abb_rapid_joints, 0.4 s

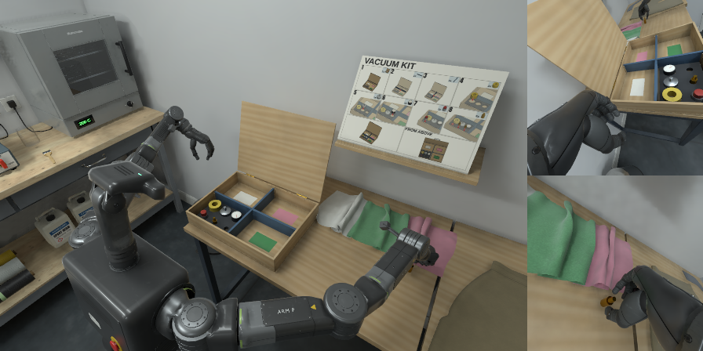R joints 96 52 -86 40 81 -53 11, 672 -570 42, 0 1 -100, 94 -35 0, 15, tips 15 26 124, 15 68 125, 6 44 75, -10 40 66, -21 39 60. L joints 103 34 -56 24 95 -99 -56, 636 365 177, -15 -9 -98, -57 82 1, 31, tips 15 -23 124, 21 -70 125, 4 -70 125, -12 -70 121, -27 -72 109. Torso joints 185. Base. Camera -85 -551 903, 63 49 -60, 58 -81 -6
T_ROB_R: MoveAbsJ [95.5,51.6,-85.7,39.9,81.3,-52.8,10.8], vmax, fine, tool0;
T_ROB_R: g_MoveTo 15.4;
T_ROB_R: Set_thumb [15.0,25.7,124.1];
T_ROB_R: Set_index [15.2,68.4,125.0];
T_ROB_R: Set_middle [6.3,43.8,74.5];
T_ROB_R: Set_ring [-9.9,40.2,65.8];
T_ROB_R: Set_little [-21.4,39.0,59.6];
T_ROB_L: MoveAbsJ [103.4,34.0,-56.0,24.3,95.2,-99.0,-56.4], vmax, fine, tool0;
T_ROB_L: g_MoveTo 31.4;
T_ROB_L: Set_thumb [15.2,-23.4,124.0];
T_ROB_L: Set_index [21.0,-70.0,125.3];
T_ROB_L: Set_middle [3.9,-69.7,125.5];
T_ROB_L: Set_ring [-12.4,-70.4,121.2];
T_ROB_L: Set_little [-27.1,-72.1,109.5];
Set_torso [185.2];
Set_base [0.0,0.0,0.0];

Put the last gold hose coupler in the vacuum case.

T_ROB_R: MoveAbsJ [95.5,51.5,-85.6,39.6,81.4,-52.8,10.4], vmax, fine, tool0;
T_ROB_R: g_MoveTo 10.0;
T_ROB_R: Set_thumb [14.9,29.7,124.1];
T_ROB_R: Set_index [15.2,65.4,125.0];
T_ROB_R: Set_middle [6.1,43.8,74.2];
T_ROB_R: Set_ring [-10.0,40.1,65.8];
T_ROB_R: Set_little [-21.1,39.0,59.6];
T_ROB_L: MoveAbsJ [103.4,34.0,-56.0,24.3,95.2,-98.9,-56.4], vmax, fine, tool0;
T_ROB_L: g_MoveTo 31.6;
T_ROB_L: Set_thumb [15.2,-22.8,124.2];
T_ROB_L: Set_index [21.0,-70.1,125.5];
T_ROB_L: Set_ring [-12.3,-70.8,121.7];
T_ROB_L: Set_little [-27.2,-72.2,109.5];
Set_base [-0.1,0.0,0.0];
